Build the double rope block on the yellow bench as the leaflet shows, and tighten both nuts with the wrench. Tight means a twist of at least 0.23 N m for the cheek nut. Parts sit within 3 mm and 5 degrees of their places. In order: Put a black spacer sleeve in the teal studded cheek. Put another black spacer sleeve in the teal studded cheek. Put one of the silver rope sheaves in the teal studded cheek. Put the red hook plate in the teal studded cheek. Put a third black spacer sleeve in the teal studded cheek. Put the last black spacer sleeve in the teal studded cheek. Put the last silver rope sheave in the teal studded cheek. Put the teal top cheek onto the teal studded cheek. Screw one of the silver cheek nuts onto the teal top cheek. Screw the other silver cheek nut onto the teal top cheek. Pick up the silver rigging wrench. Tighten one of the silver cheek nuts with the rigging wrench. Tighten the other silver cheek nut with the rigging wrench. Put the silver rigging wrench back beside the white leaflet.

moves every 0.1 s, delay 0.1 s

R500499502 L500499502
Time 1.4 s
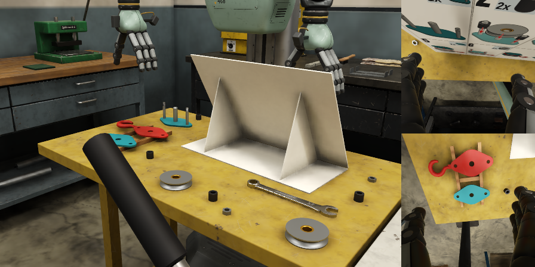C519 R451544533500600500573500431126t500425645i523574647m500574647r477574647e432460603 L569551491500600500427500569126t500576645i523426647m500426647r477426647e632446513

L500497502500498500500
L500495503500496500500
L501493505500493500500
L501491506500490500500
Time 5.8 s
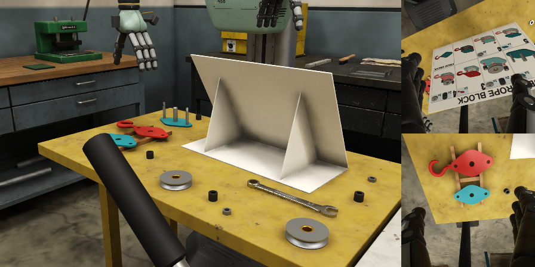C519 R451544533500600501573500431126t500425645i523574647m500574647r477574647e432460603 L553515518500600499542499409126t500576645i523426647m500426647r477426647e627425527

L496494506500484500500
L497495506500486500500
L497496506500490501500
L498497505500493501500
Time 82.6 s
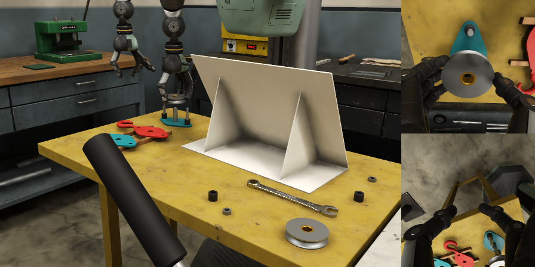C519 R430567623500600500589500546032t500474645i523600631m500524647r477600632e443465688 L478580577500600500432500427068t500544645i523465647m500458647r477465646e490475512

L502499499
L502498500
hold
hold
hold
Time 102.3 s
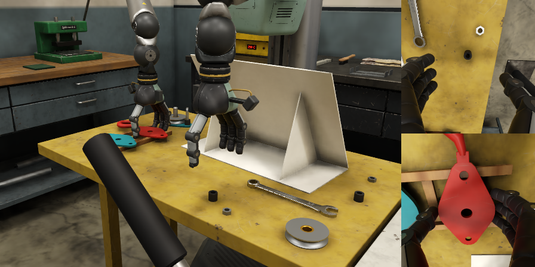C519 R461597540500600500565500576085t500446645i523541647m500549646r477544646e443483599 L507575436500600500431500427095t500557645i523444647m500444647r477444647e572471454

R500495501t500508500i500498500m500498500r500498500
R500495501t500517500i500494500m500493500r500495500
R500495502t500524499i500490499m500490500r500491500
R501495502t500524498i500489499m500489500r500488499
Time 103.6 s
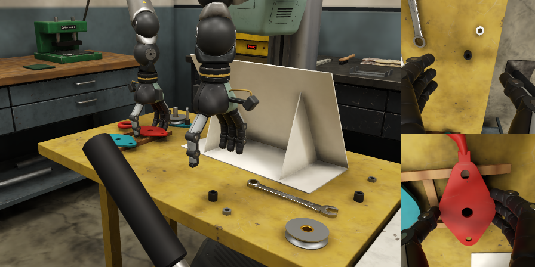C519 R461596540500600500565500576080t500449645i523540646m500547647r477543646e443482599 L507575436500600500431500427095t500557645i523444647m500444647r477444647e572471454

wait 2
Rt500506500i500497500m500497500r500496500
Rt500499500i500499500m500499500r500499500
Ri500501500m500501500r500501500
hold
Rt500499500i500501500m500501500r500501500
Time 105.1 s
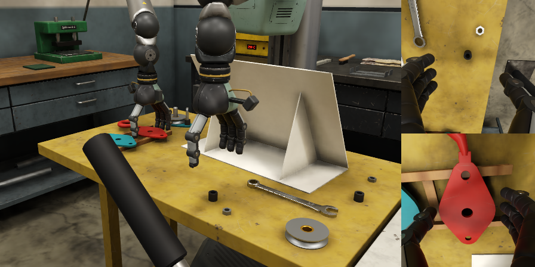C519 R461596540500600500565500576095t500443645i523555647m500556647r477559646e443482598 L507575436500600500431500427095t500557645i523444647m500444647r477444647e572471454

hold
Rr500499500
Rr500498500
Rr500497500
R500499502499501500500r500496500
R499499503499502499500
R498500503498503498500r500496501
R497500504498503498500
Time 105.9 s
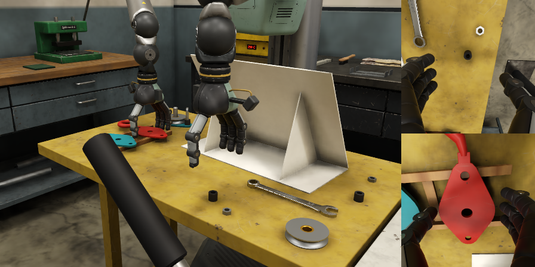C519 R461596540500600499566500575094t500443645i523555647m500555647r477557646e443482599 L507575436500600500432500427095t500557645i523444647m500444647r477444647e572471454

R497499504498502499500
R498499503498502499500
R499500502
hold
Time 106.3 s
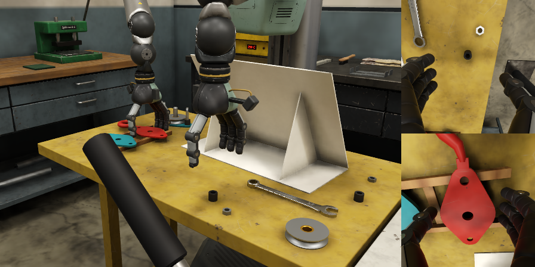C519 R459597541503600497569501572094t500443645i523555647m500555647r477555647e441483603 L507575436500600500431500427095t500557645i523444647m500444647r477444647e572471454

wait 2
Rt500503500i500497500m500497500r500497500
Rt500504500i500495500m500495500r500496500
Rt500504500
Rt500504500i500495500m500495500r500496500
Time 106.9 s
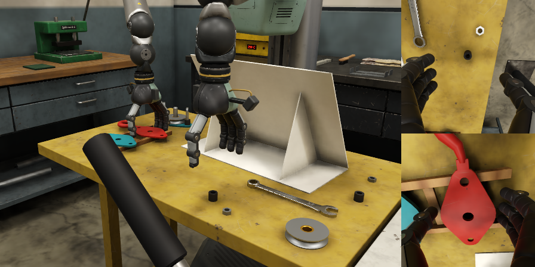C519 R459597541503600496569501572090t500445645i523553647m500553647r477553647e441483603 L507575436500600500432500427095t500557645i523444647m500444647r477444647e572471454

Ri500495500m500495500r500496500
Rt500503500i500495500m500495500r500496500
Rt500503500i500495500m500495500r500496500
Rt500504500i500495500m500499500r500496500
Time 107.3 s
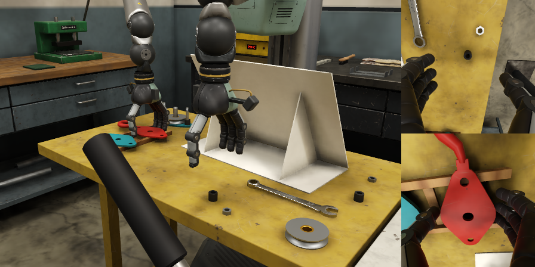C519 R459597541503600496569501572082t500448645i523547647m500548647r477548647e441483603 L507575436500600500431500427095t500557645i523444647m500444647r477444647e572471454

Rt500499500i500495500m500501500r500496500
Ri500495500m500501500r500501500
Ri500495500
Ri500495500
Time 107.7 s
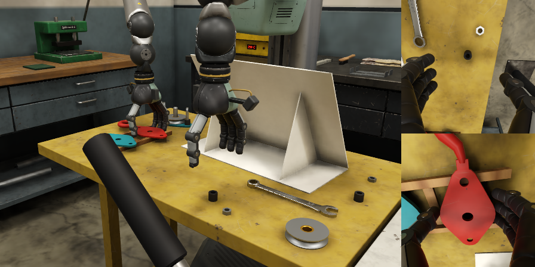C519 R459597541503600496569501572082t500448645i523542647m500548647r477547647e441483603 L507575436500600500432500427095t500557645i523444647m500444647r477444647e572471454

Ri500495500
Ri500495500
Ri500495500
Rt500507500i500498500m500498500r500498500
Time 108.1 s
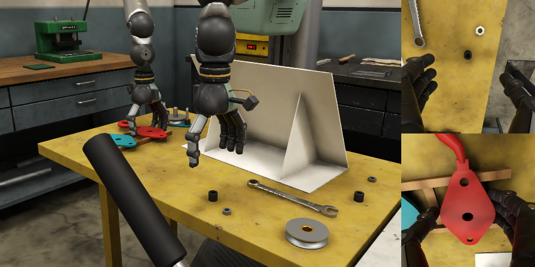C519 R459597541503600496569501572082t500448645i523536647m500548647r477548647e441483603 L507575436500600500431500427095t500557645i523444647m500444647r477444647e572471454

Rt500519499i500493499m500492500r500492500
Rt500529497i500488498m500486499r500487499
Rt500531496i500485497m500485499r500485499
Ri500483497m500483499r500483499
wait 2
R501498501t500530495
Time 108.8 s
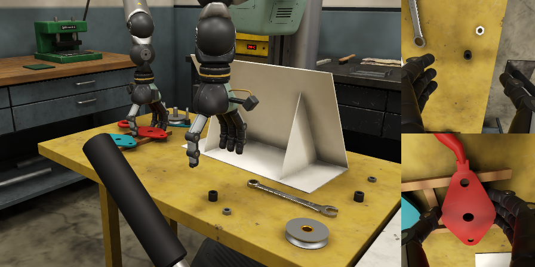C519 R459597541503600496569501572076t500452645i523535647m500546647r477547647e441483603 L507575436500600500431500427095t500557645i523444647m500444647r477444647e572471454

R501496501
R501495501
R500494502
R500494501
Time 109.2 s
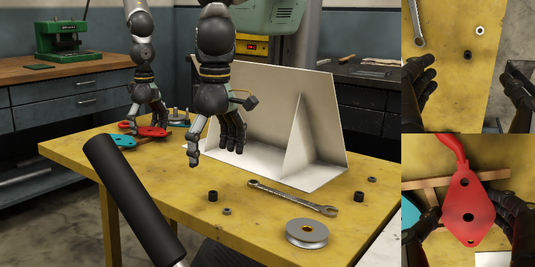C519 R459596541503600496569501572076t500452645i523535647m500546647r477547647e440482603 L507575436500600500431500427095t500557645i523444647m500444647r477444647e572471454

R500493501
R501493501
R501494501
R500495501
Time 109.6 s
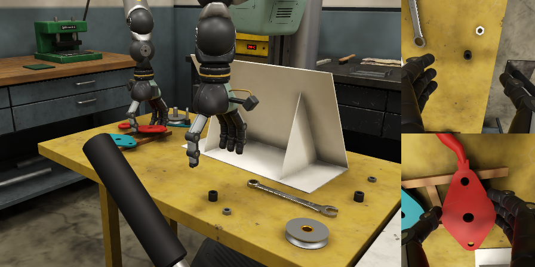C519 R459594541503600496569501572076t500452645i523535647m500546647r477547647e440481604 L507575436500600500432500427095t500557645i523444647m500444647r477444647e572471454

R500495502
R500496502
hold
hold
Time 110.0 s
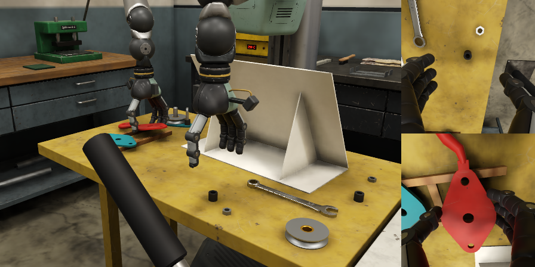C519 R459593541503600496569501572076t500452645i523535647m500546647r477547647e440480604 L507575436500600500432500427095t500557645i523444647m500444647r477444647e572471454

R501500501t500524497i500488497m500487499r500487499
R501502501t500520498i500490498m500489499r500489499
R501503502t500517499i500491498m500490500r500491500
R501503502t500515499m500491500
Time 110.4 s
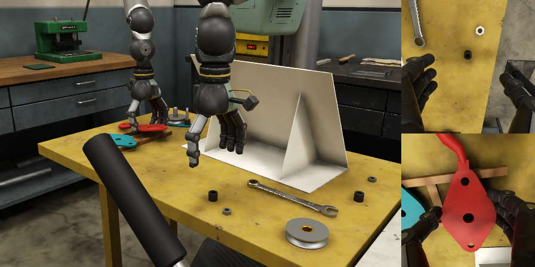C519 R459594541503600496569501572076t500452645i523535647m500546647r477547647e440481604 L507575436500600500432500427095t500557645i523444647m500444647r477444647e572471454

R501503501t500514500r500491500
R500503501t500513500i500492499m500492500
R500502501t500512500r500492500
R501502501i500493499m500493500r500493500
